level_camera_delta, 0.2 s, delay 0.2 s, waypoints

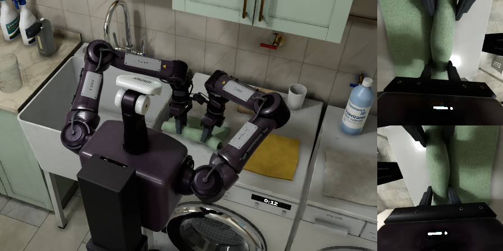R 88 1317 1265, -23 96 -16, 45 25 86, 37. L -9 1321 1313, 3 97 -24, -45 -20 -87, 34. Base. Camera 1361, 1 70 71, 100 -1 0

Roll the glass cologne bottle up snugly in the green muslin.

R502504500472499515492 L501502501472499514492 B500500500
